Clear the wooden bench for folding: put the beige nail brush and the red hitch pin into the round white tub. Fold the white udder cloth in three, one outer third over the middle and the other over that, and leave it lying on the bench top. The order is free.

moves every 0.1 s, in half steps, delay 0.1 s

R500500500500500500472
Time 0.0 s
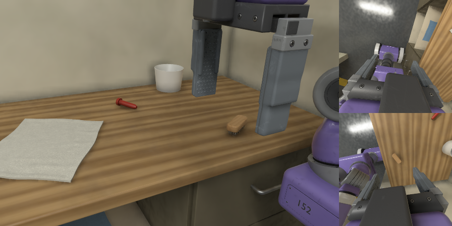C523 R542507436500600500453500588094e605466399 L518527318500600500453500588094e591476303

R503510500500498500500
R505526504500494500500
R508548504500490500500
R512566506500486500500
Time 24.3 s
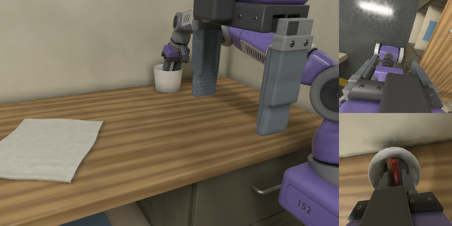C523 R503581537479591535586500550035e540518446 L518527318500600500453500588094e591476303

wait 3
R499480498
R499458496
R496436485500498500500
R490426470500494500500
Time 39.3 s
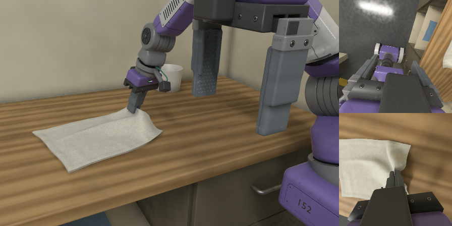C523 R476584447469594516564509577005e538484397 L518527318500600500453500588094e591475303

hold
hold
R508502497500504500500
R515508491500508500500
R525514483500512497500
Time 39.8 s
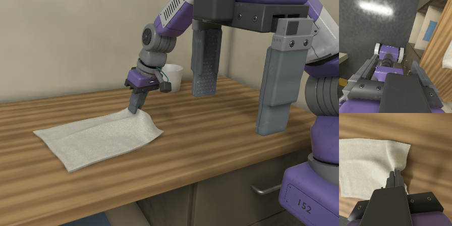C523 R477584447469594516565508576005e538484396 L518527318500600500453500588094e591475303

R532518483502516496500
R538520481502516496500
R538518481501516494500
R539514482499518496500
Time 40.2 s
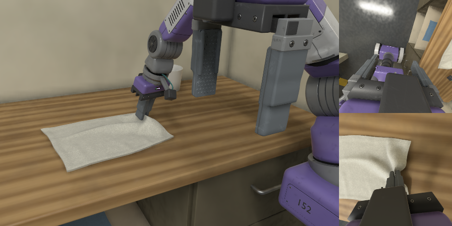C523 R483587443473594520572506569005e539483392 L518527318500600500453500588094e591475303

R541512484499518496500
R542510485499518496500
R543508487501516494500
R543506487501516494500
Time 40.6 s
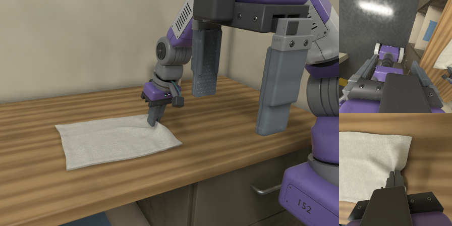C523 R492590440478595523581504559005e540482386 L518527318500600500453500588094e591475303

R544506489499516496500
R545504490499516496500
R547504492499516496500
R547504492499516496500
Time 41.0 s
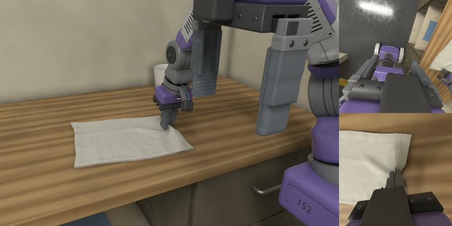C523 R502591438484596525587502549005e542481382 L518527318500600500453500588094e591476303

R545502493499514498500
R538502496499510498500e509496488
R527502499499508498500e504500489
R513502500500504497500e501502494
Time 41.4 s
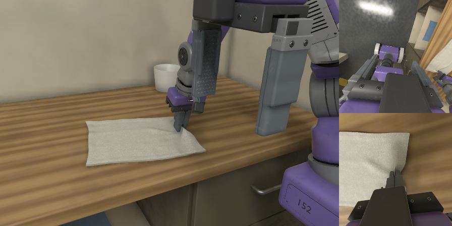C523 R511592436488596525592501540005e545479379 L518527318500600500453500588094e591476303

Re500500497
R500500500
hold
R503500500
R510500503498502501500
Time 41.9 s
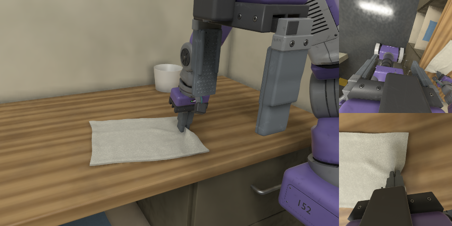C523 R513592436490596526592500538005e545479378 L518527318500600500453500588094e591476303

R518500507497502500500
R529500511496504498500
R538502513496506498500
R541502514496506498500
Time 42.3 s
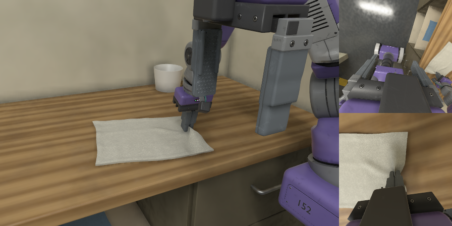C523 R517592437491597524593500537005e546478381 L518527318500600500453500588094e591476303

R541500514496504498500
R542502515496504498500
R541504514496504498500
R534502511496504498500
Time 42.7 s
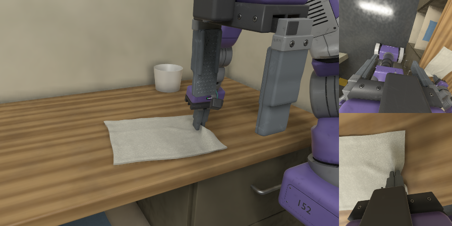C523 R526592441492597521594500533005e550475388 L518527318500600500453500588094e591476303

R523500507499504498500
R512500503
R504500502500500500500
hold
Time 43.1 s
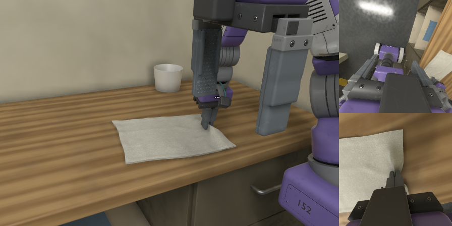C523 R531593442494598520595500531005e552474391 L518527318500600500453500588094e591476303

R500500500
hold
R500500500500500500535
hold
hold
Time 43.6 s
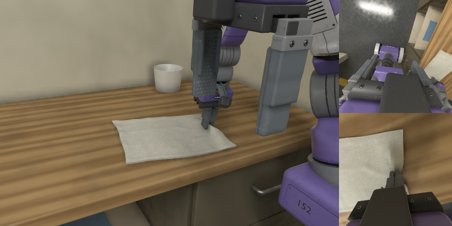C523 R531593443493598520595500532005e552474391 L518527317500600500453500588094e591476303

hold
hold
hold
hold
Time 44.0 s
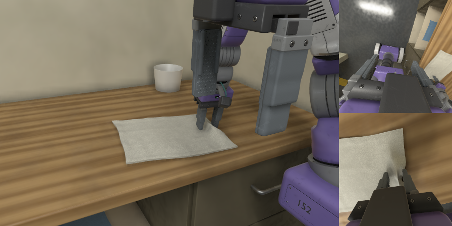C523 R531593443493598520595500532040e552474392 L518527318500600500453500588094e591476303

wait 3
Le497502487
hold
R500498500500500500504 L499502508500504500460e494504489
R501492502 L496502528500510503460e493506501
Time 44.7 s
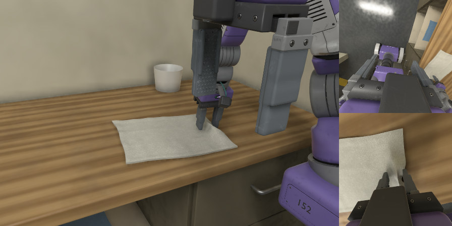C523 R531593443493598520595500531040e552474392 L518527317500600500453500588094e590476301

R501482502499500498500 L492506549498516504460e492504516
R501474502497500500500 L492512572496524505500
R502472503497502500504 L491516586498530507500
R502476503497502500500 L491520590498532507463
